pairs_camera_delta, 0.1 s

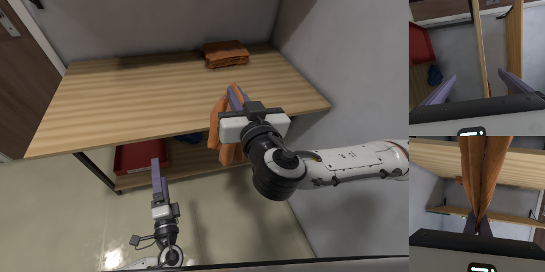R 76 -113 450, -12 -65 75, -99 9 -8, 8. L -155 126 607, -25 -75 61, -1 -62 -78, 128. Base. Head -3 52. Camera 1294, 0 -62 -78

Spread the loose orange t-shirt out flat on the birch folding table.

R: position x=-1 y=-21 z=-10 rotation rx=-3.0 ry=+1.9 rz=+1.6 grip=-3 | L: position x=+0 y=+0 z=+0 | base forward=+0 left=+0 turn_left=+0.0
